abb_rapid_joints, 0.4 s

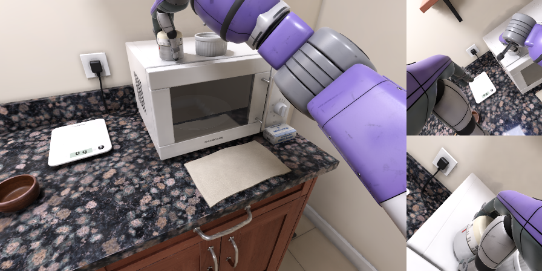R joints 122 24 -56 60 48 -85 20, 712 -194 293, 16 -13 -98, 99 7 15, 55, tips 14 11 124, 21 80 125, 4 82 125, -12 78 121. L joints 168 5 -70 59 91 -115 57, 420 -27 528, 0 0 -100, -100 0 0, 96, tips 15 12 123, 21 -106 124, 4 -106 125, -13 -107 122. Torso joints 422. Camera 170 -37 412, 75 -35 -56, -42 -91 0
T_ROB_R: MoveAbsJ [122.0,24.4,-55.8,60.3,48.3,-84.5,19.6], vmax, fine, tool0;
T_ROB_R: g_MoveTo 55.1;
T_ROB_R: Set_thumb [14.4,11.0,124.4];
T_ROB_R: Set_index [21.4,79.9,125.4];
T_ROB_R: Set_middle [3.8,82.5,124.6];
T_ROB_R: Set_ring [-11.8,77.5,121.4];
T_ROB_L: MoveAbsJ [167.8,4.6,-69.9,58.7,91.5,-115.2,56.9], vmax, fine, tool0;
T_ROB_L: g_MoveTo 96.0;
T_ROB_L: Set_thumb [15.1,12.0,123.1];
T_ROB_L: Set_index [21.1,-105.7,124.2];
T_ROB_L: Set_middle [4.0,-106.2,125.3];
T_ROB_L: Set_ring [-12.5,-106.9,121.5];
Set_torso [422.0];

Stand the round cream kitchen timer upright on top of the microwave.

T_ROB_R: MoveAbsJ [121.4,24.6,-55.8,60.9,48.1,-84.3,19.9], vmax, fine, tool0;
T_ROB_R: g_MoveTo 40.6;
T_ROB_R: Set_thumb [15.8,33.0,121.3];
T_ROB_R: Set_index [21.0,67.2,124.3];
T_ROB_R: Set_middle [3.9,76.7,123.4];
T_ROB_R: Set_ring [-12.1,75.5,121.3];
